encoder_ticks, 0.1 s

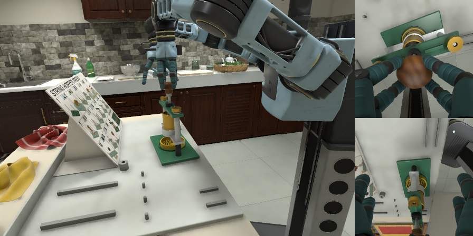R joints 114 23 -100 68 -56 92 23, 527 -71 241, -10 24 -97, -92 -38 0, 112, tips 18 -66 131, 19 66 131, -19 66 131, -19 -66 131. L joints 124 28 -102 92 -60 94 -21, 454 89 253, 0 0 -100, 14 -99 0, 23, tips 19 18 130, 19 -21 130, -19 -17 130, -19 23 130. Torso joints 663. Base. Camera 295 754 377, 19 -92 -34, -98 -18 -4
3342,2304,915,2817,1412,3096,2313,112,18,-66,131,19,66,131,-19,66,131,-19,-66,131,3461,2370,886,3092,1364,3121,1810,23,19,18,130,19,-21,130,-19,-17,130,-19,23,130,663,0,0,2048

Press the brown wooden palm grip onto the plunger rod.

3341,2304,915,2817,1411,3095,2313,112,18,-66,131,19,66,131,-19,66,131,-19,-66,131,3460,2371,886,3092,1363,3120,1810,8,18,7,127,22,6,117,-16,1,122,-16,-6,116,663,0,0,2048
